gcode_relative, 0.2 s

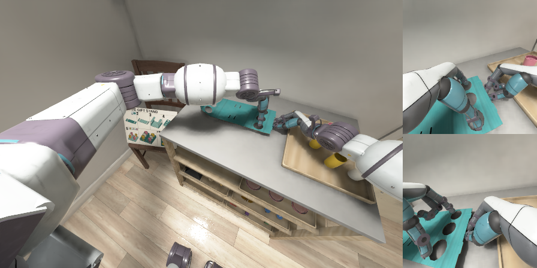R 784 -148 859, 10 71 -70, 99 -15 0, 0, tips 21 46 153, 24 70 155, 9 54 93. L 780 -74 904, -4 -38 -93, -99 11 0, 71, tips 21 4 154, 21 -119 155, 9 -54 93. Base. Head 22 52. Camera 208 29 1375, 57 23 -79, 38 -93 0

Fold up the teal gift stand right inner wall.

T2 G91 G1 X8.1 Y-1.2 Z-2.3 A-4.8 B0.8 C-0.2 S61.5
T2 M100 (thumb) 0.0 -1.6 0.1
T2 M100 (index) 0.0 6.0 0.2
